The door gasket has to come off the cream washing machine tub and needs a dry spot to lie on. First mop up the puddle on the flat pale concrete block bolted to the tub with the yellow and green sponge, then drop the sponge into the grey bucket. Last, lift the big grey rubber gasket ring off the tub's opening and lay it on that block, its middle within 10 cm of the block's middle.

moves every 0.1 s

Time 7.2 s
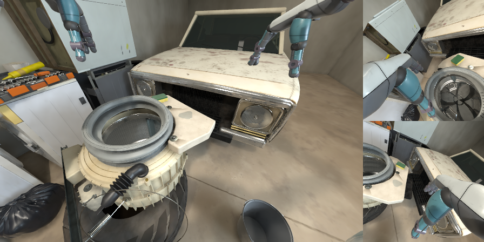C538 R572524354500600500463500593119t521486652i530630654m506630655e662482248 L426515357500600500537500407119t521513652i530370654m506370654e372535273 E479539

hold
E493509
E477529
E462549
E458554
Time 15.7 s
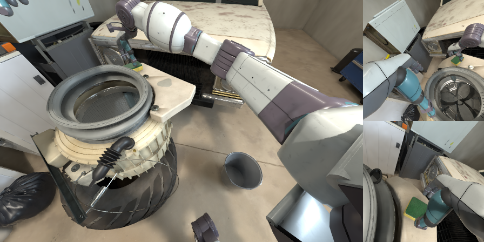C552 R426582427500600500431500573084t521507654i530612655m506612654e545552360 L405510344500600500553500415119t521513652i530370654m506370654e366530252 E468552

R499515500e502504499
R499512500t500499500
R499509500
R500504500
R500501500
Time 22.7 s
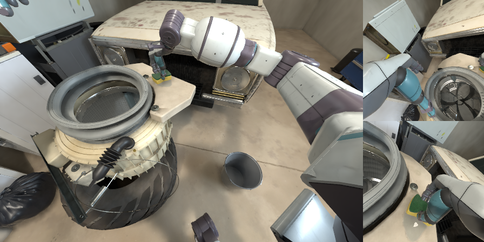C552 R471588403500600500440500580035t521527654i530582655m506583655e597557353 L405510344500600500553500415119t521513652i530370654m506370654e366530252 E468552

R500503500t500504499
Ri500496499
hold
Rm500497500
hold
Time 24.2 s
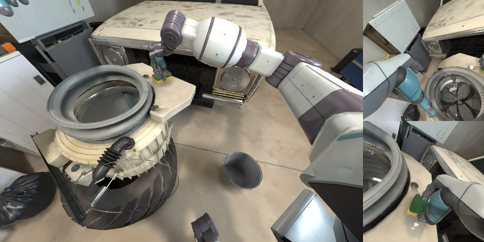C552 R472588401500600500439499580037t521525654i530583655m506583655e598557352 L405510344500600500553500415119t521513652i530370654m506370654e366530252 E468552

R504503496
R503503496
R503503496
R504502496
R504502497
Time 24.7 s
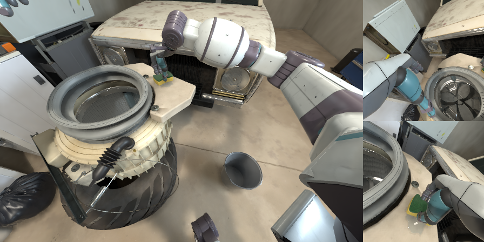C552 R473588400500600500439499580037t521525654i530583655m506583655e600557352 L405510344500600500553500415119t521513652i530370654m506370654e366530252 E468552

R503503497
R503503496
R504503496
R504502496
R503502496
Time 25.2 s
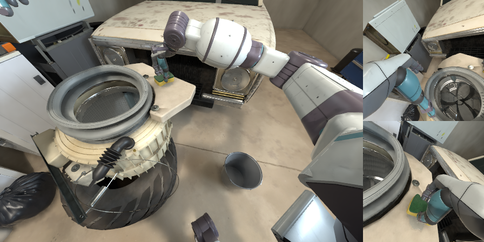C552 R475588398500600500439500580037t521525654i530583655m506583655e601557351 L405510344500600500553500415119t521513652i530370654m506370654e366530252 E468552

R503503497
R504503497
R504502497
R503502496
R503503496
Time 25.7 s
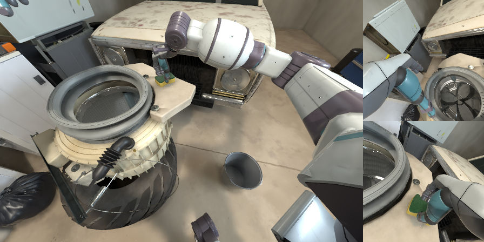C552 R476588396500600500439500580037t521525654i530583655m506583655e603557350 L405510344500600500553500415119t521513652i530370654m506370654e366530252 E468552

R503503496
R503503496
R503503496
R504502497
R504502497
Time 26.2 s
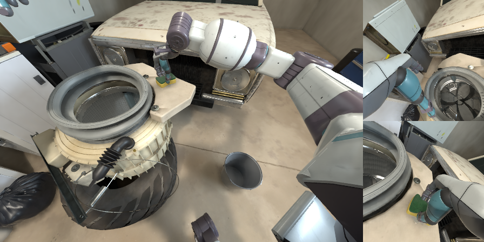C552 R478588394500600500439500580037t521525654i530583655m506583655e605556350 L405510344500600500553500415119t521513652i530370654m506370654e366530252 E468552

R504503496
R503503496
R503503496
R504503497
R504502497e506497498
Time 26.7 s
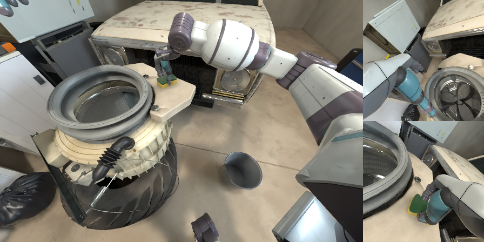C552 R479589393500600500439500580037t521525654i530583655m506583655e607556349 L405510344500600500553500415119t521513652i530370654m506370654e366530252 E468552

R503502496e504496499
R503502496
R503503496
R503503497
R504503497
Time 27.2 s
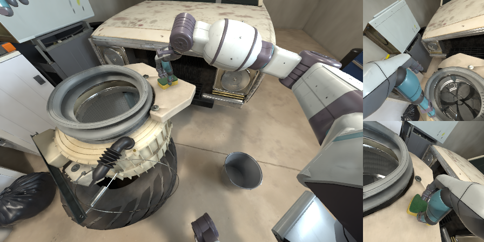C552 R480588391500600500439500580037t521525654i530583655m506583655e608555348 L405510344500600500553500415119t521513652i530370654m506370654e366530252 E468552

R504503496
R504503496
R503503496
R503503496
R503503496
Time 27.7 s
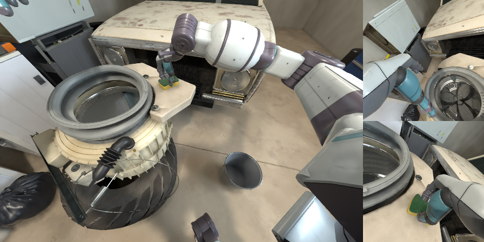C552 R482588389500600500439499580037t521525654i530583655m506583655e610555347 L405510344500600500553500415119t521513652i530370654m506370654e366530252 E468552

R504502496
R504502497
R503503497
R503503496
R503502496
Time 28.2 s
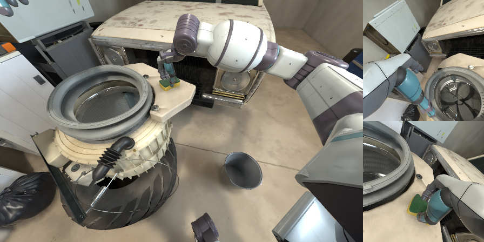C552 R483588387500600500439500580037t521525654i530583655m506583655e612555347 L405510344500600500553500415119t521513652i530370654m506370654e366530252 E468552

R503502496
R503503497
R504503497
R504502497
R503502497
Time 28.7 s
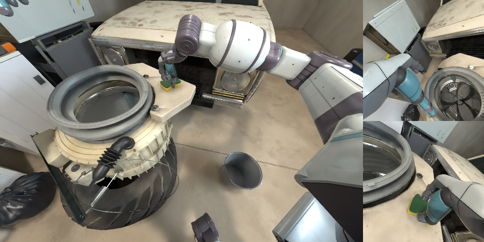C552 R485588386500600500439500580037t521525654i530583655m506583655e613554346 L405510344500600500553500415119t521513652i530370654m506370654e366530252 E468552

R503502496
R503502496
R503502496
R503502497
R503503497
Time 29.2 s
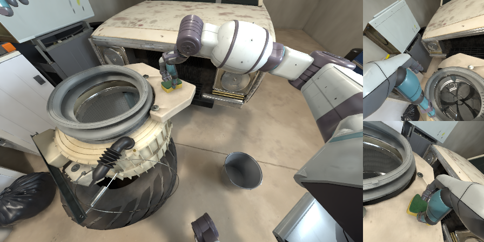C552 R486588384500600500439500580037t521525654i530583655m506583655e615554345 L405510344500600500553500415119t521513652i530370654m506370654e366530252 E468552

R503503497
hold
R502502498
hold
hold
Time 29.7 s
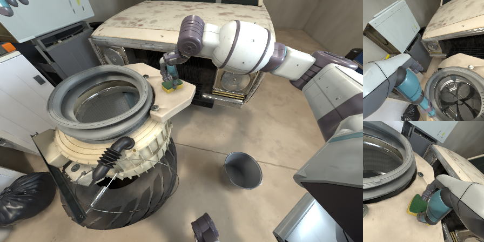C552 R486588383500600500439500580037t521525654i530583655m506583655e616554345 L405510344500600500553500415119t521513652i530370654m506370654e366530252 E468552

hold
R500502500
R499502500
R497502500
R495502500
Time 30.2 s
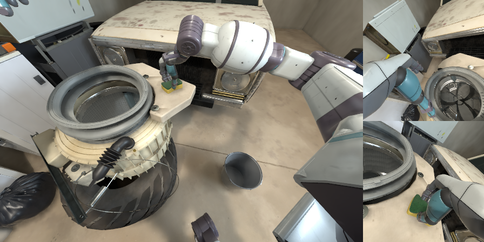C552 R486588383500600500439500580037t520525653i530583655m506583655e615554345 L405510344500600500553500415119t521513652i530370654m506370654e366530252 E468552

R494502501
R493502501t501506500
R493502501
R493502502
R493502502
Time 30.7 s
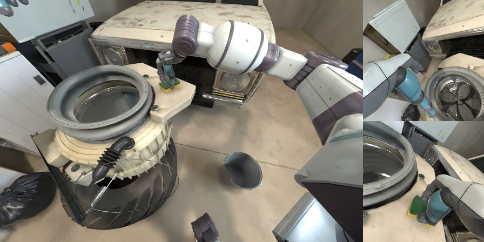C552 R482589384500600500439500580039t520523654i530582655m506582655e611555347 L405510344500600500553500415119t521513652i530370654m506370654e366530253 E468552

R494502502
R494502503
R494502503
R495502504
R495502505
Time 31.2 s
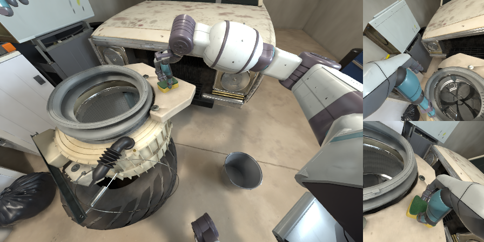C552 R480589385500600500439500580039t520523654i530582655m506582655e609556348 L405510344500600500553500415119t521513652i530370654m506370654e366530253 E468552

R495502505e496498502
R495502505
R496502505
R496503505
R495502505
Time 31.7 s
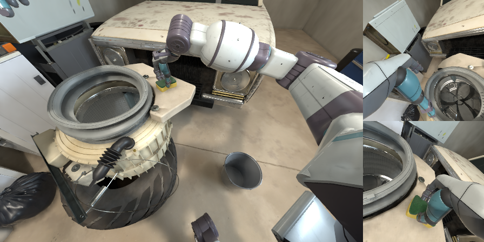C552 R477589388500600500439500580039t520523654i530582655m506582655e606556349 L405510344500600500553500415119t521513652i530370654m506370654e366530252 E468552

R495502505
R496502506
R496502506
R496502506
R496503506
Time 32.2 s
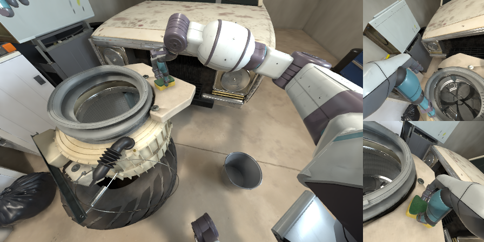C552 R475589390500600500439500580039t520523654i530582655m506582655e603557350 L405510344500600500553500415119t521513652i530370654m506370654e366530252 E468552

R496502506
R496502506
R497502506
R497503506
R497503506
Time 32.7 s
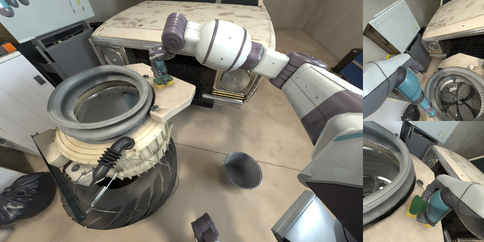C552 R473589393500600500439500580039t520523654i530582655m506582655e601557351 L405510344500600500553500415119t521513652i530370654m506370654e366530253 E468552

R497502506
R497502506
R497503507
R497503507
R497502506
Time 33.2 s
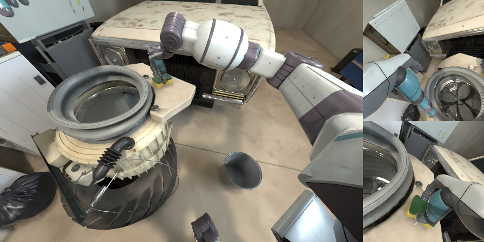C552 R472589396500600500439500580039t521523654i530582655m506582655e599558352 L405510344500600500553500415119t521513652i530370654m506370654e366530253 E468552

R497502506
R497502507
R498502507
R498502507
R498502507
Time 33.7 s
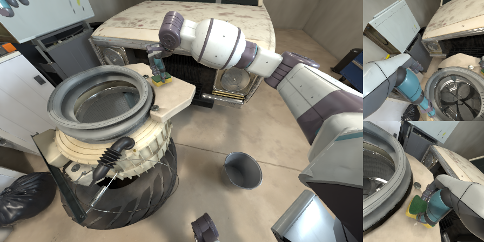C552 R470589399500600500439500580039t521523654i530582655m506582655e597558353 L405510344500600500553500415119t521513652i530370654m506370654e366530253 E468552

R498502507
R498502507
R498502506
R499502505
R500502504e500497501
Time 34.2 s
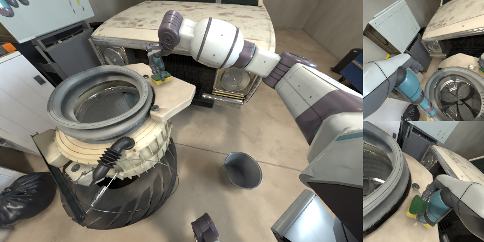C552 R470589401500600500439500580039t521523654i530582655m506582655e596558353 L405510344500600500553500415119t521513652i530370654m506370654e366530252 E468552

hold
hold
R500502501
hold
hold
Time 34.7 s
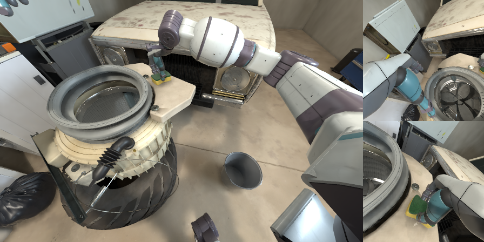C552 R470588401500600500439500580039t521523654i530582655m506582655e596557353 L405510344500600500553500415119t521513652i530370654m506370654e366530253 E468552

R501502502
R503502502
R505502502
R506503502
R507503502
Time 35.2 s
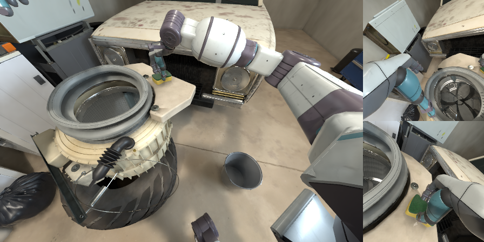C552 R471588402500600500439500580038t521524654i530582655m506582655e597557353 L405510344500600500553500415119t521513652i530370654m506370654e366530253 E468552

R508502501
R508502501
R508503501
R507503500
R507503499
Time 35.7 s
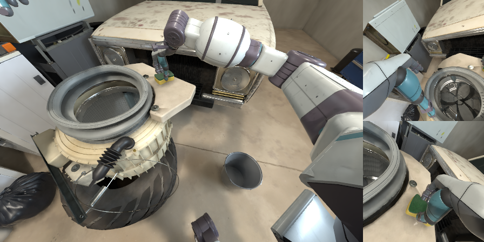C552 R475588402500600500440500580038t522524654i530583655m506582655e600556352 L405510344500600500553500415119t521513652i530370654m506370654e366530253 E468552

R506503498
R505503497
R504503496
R504502496
R504502496
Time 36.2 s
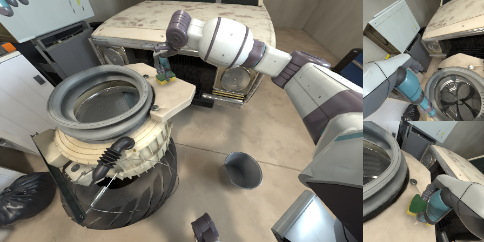C552 R477588400500600500439500580038t521525654i530583655m506583655e603556351 L405510344500600500553500415119t521513652i530370654m506370654e366530252 E468552

R505503495
R505503495
R505502495
R505502494
R504503494
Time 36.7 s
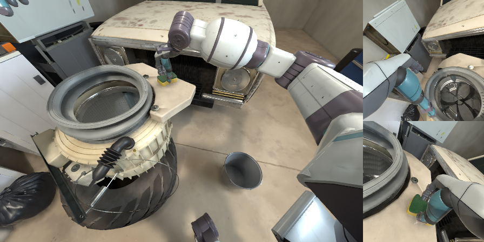C552 R479588397500600500439500580038t521525654i530583655m506583655e605556349 L405510344500600500553500415119t521513652i530370654m506370654e366530252 E468552

R504503494
R504502494
R505502495
R504503495
R504503494
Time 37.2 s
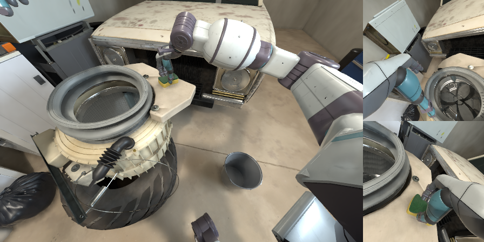C552 R481589395500600500439500580038t521525654i530583655m506583655e608556348 L405510344500600500553500415119t521513652i530370654m506370654e366530252 E468552

R504503494
R504503495
R504503495
R504502494e505496498
R504502494
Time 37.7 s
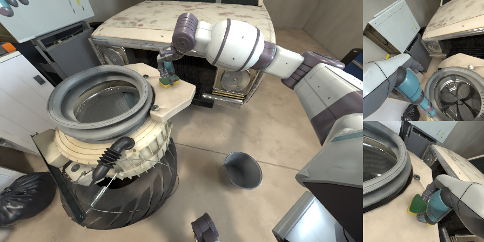C552 R482589392500600500439500580038t521525654i530583655m506583655e610555347 L405510344500600500553500415119t521513652i530370654m506370654e366530252 E468552

R504502494
R504503494
R504503494
R504503494
R504503494
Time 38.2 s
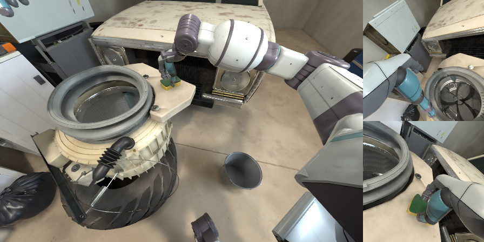C552 R484589389500600500439500580038t521525654i530583655m506583655e612555346 L405510344500600500553500415119t521513652i530370654m506370654e366530252 E468552

R504502495
R504502495
R504502494
R504502494
R504502495
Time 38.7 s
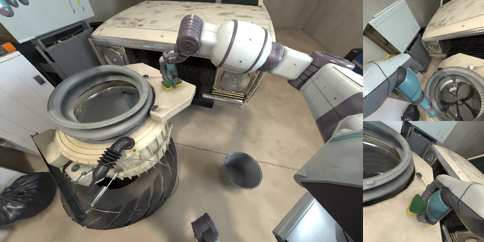C552 R486589386500600500439500580038t521525654i530583655m506583655e614554345 L405510344500600500553500415119t521513652i530370654m506370654e366530252 E468552

R504502495
R504503496
R503503497
R502502497
R502502498
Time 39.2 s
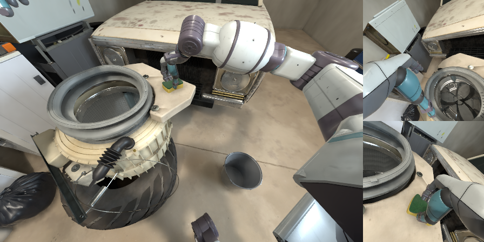C552 R487589384500600500439500580038t521525654i530583655m506583655e616554344 L405510344500600500553500415119t521513652i530370654m506370654e366530252 E468552

hold
hold
hold
R502499499
R503495498
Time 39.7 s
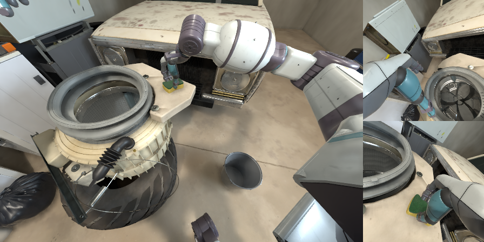C552 R488588384500600500439500580038t521525654i530583655m506583655e616554344 L405510344500600500553500415119t521513652i530370654m506370654e366530252 E468552

R504491496
R506487495
R508485495
R509486495
R511488496499501499500
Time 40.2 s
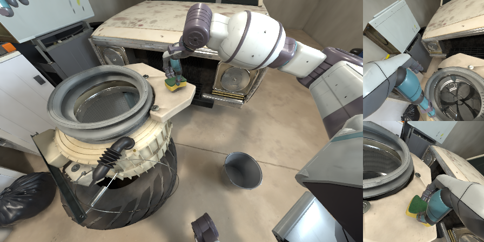C552 R491581381500600500440500580038t521525654i530583655m506583655e619551343 L405510344500600500553500415119t521513652i530370654m506370654e366530252 E468552

R512489496
R514491496500501500500
R516492495500501500500
R518492496e517489490
R519492496500501500500
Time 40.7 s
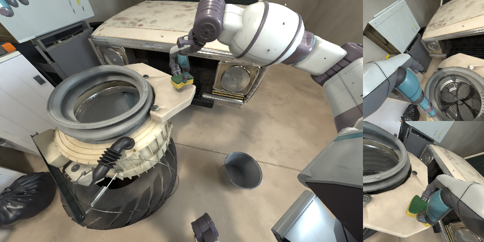C552 R500576379500600500441500581038t521525654i530583655m506583655e626547339 L405510344500600500553500415119t521513652i530370654m506370654e366530252 E468552

R521493497500502500500
R522494497
R522495498499501500500
R520497498
R517499499
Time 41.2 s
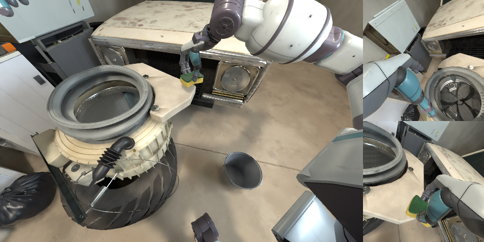C552 R511574378500600500443500582038t521525654i530583655m506583655e636542332 L405510344500600500553500415119t521513652i530370654m506370654e366530252 E468552

R512500499
R506500500
hold
hold
hold
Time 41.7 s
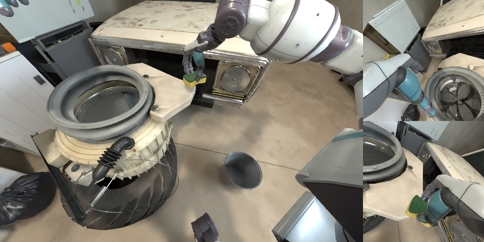C552 R513574378500600499443501582038t521525654i530583655m506583655e639541329 L405510344500600500553500415119t521513652i530370654m506370654e366530252 E468552

R507500499500502500500
R514501498
R522502496500503500500
R528502496500504500500
R533504495500505500500
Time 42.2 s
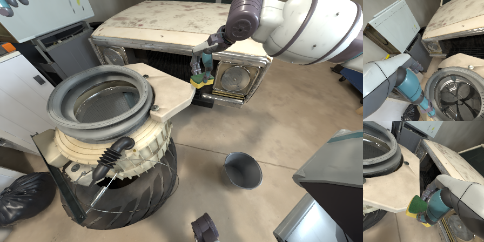C552 R524575376500600499447501585038t521525654i530583655m506583655e646537322 L405510344500600500553500415119t521513652i530370654m506370654e366530252 E468552

R536506494500505500500
R536507494500505500500
R536508494500506500500
R535509493500506500500
R534510493500506500500
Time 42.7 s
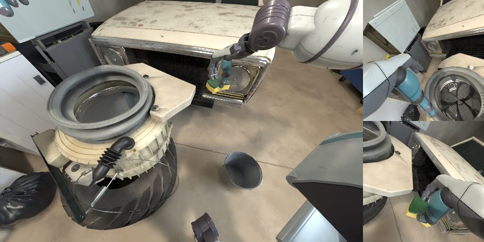C552 R543579373500600500457500590038t521525654i530583655m506583655e659526304 L405510344500600500553500415119t521513652i530370654m506370654e366530252 E468552

R532511492500505500500e516483467
R531511492500505500500e514485468
R530511492500506500500e513486469
R528512491500506499500
R526512490500505499500
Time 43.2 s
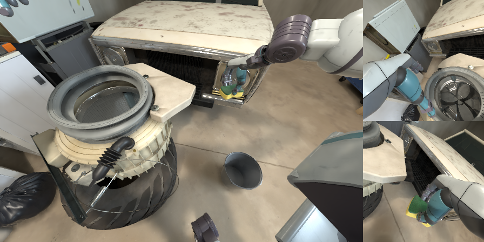C552 R559586368501600500466500594038t521525654i530583655m506583655e667518287 L405510344500600500553500415119t521513652i530370654m506370654e366530252 E468552

R525513489500505500500
R525515489500504500500
R524516489500504500500
R525519489500505500500
R524521489500505500500e504492479
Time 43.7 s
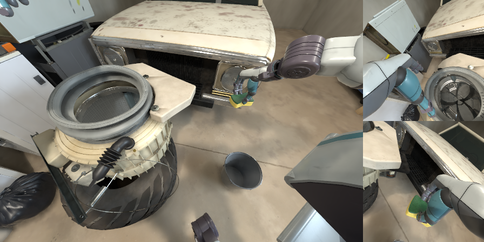C552 R573595363500600500474500597038t521525654i530583655m506583655e670510273 L405510344500600500553500415119t521513652i530370654m506370654e366530252 E468552

R524523488500504500500e504495479
R524524488500504500500
R523525488500504500500
R522527489500504500500
R522528489499505499500
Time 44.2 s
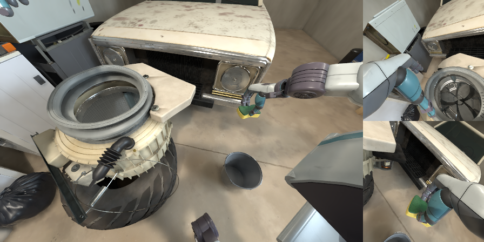C552 R585608356500600500482500598038t521525654i530583655m506583655e672507264 L405510344500600500553500415119t521513652i530370654m506370654e366530252 E468552

R522529489499505499500
R521530488500504500500e503506489
R520530487500504500500
R519530487500504500500
R518531488500504500500
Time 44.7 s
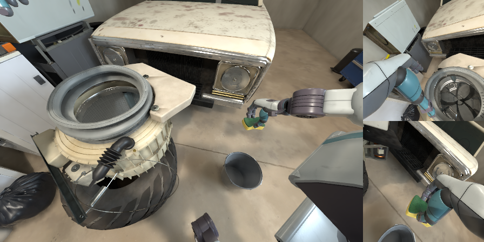C552 R596624350500600500490500599038t521525654i530583655m506583655e673509259 L405510344500600500553500415119t521513652i530370654m506370654e366530252 E468552

R517532488500504500500
R516532488500505499500
R515531487500505499500e503517496
R514531487500504500500e503517495
R513530487500504500500e503516495
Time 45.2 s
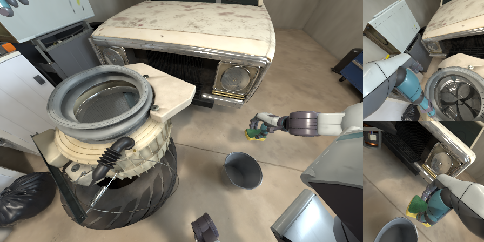C552 R604642343500600500498500600038t521525654i530583655m506583655e675517256 L405510344500600500553500415119t521513652i530370654m506370654e366530252 E468552

R512530487500504500500
R511530488500504500500
R511530487500504500500
R510531487500503500500
R510531486500503500500
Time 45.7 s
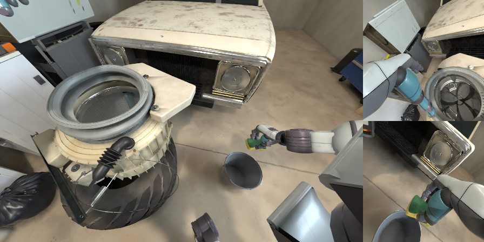C552 R610658336500600500505500600038t521525654i530583655m506583655e675525256 L405510344500600500553500415119t521513652i530370654m506370654e366530252 E468552

R509532487500503500500
R508533487500503500500e500516507
R508533487500503500500e498510518
R509533487500503499500e495506531
R508533488499503499500e493503540
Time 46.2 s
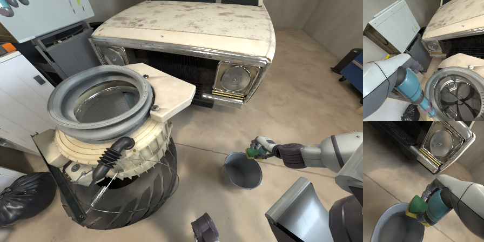C552 R615676329501600501510499599038t521525654i530583655m506583655e675533263 L405510344500600500553500415119t521513652i530370654m506370654e366530252 E468552

R507533490499503500500e488501553
R506534492500503500500e481502567
R504534494500502500500e475508570
R502534496500502499500e473515564
R502534498500502499500
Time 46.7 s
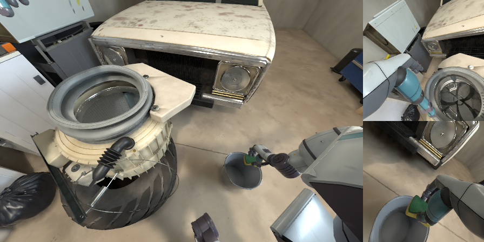C552 R617694326500600501515499599038t521525654i530583655m506583655e664536295 L405510344500600500553500415119t521513652i530370654m506370654e366530252 E468552

R501534499
R501534498e474526537
R502535499e477529529
R503538498e479534522
R501538499e481535516
